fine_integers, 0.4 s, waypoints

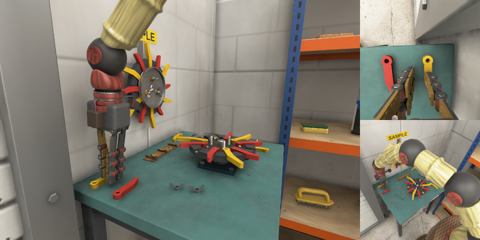R 772 28 31, 8 -1 -100, 99 -9 8, 23. Base. Camera 430 372 260, 39 -90 -21, -92 -39 0
77171,2790,3051,22752,20799,847,2282,0,0,0

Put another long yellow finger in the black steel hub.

77462,2807,4263,22903,20940,445,2274,-2,-6,-3
